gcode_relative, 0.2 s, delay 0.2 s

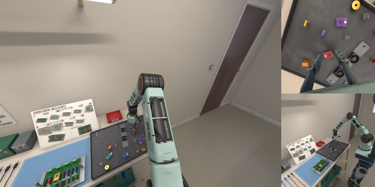R 537 -97 37, 0 0 -100, -68 74 0, 51. Base. Camera 2 95 742, 78 -38 -51, -44 -90 0

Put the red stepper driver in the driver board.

G91 G1 X0.4 Y-0.2 Z-0.9
